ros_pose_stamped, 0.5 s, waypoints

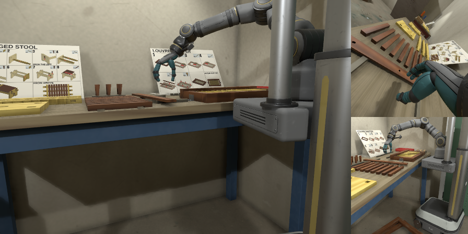R 389 404 890, 0 0 -100, -5 100 0, 48, tips 13 9 105, 18 69 105, 4 70 106. Base. Camera -605 500 893, 98 -13 -17, -14 -99 -2
pose: {position: {x: 0.3891, y: 0.4038, z: 0.8900}, orientation: {x: 0.024, y: -1.000, z: 0.000, w: 0.002}}
gripper: {position: 0.0482}
thumb: {thumb_x: 0.0130, thumb_y: 0.0088, thumb_z: 0.1048}
index: {index_x: 0.0183, index_y: 0.0693, index_z: 0.1053}
middle: {middle_x: 0.0036, middle_y: 0.0699, middle_z: 0.1057}
base: {forward: 0.0000, left: 0.0000, turn_left: 0.000}

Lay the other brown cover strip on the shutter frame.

pose: {position: {x: 0.3678, y: 0.4674, z: 0.8650}, orientation: {x: 0.162, y: -0.987, z: 0.000, w: 0.000}}
gripper: {position: 0.0488}
thumb: {thumb_x: 0.0131, thumb_y: 0.0080, thumb_z: 0.1048}
index: {index_x: 0.0182, index_y: 0.0692, index_z: 0.1053}
middle: {middle_x: 0.0037, middle_y: 0.0693, middle_z: 0.1057}
base: {forward: 0.0003, left: -0.0001, turn_left: -0.001}
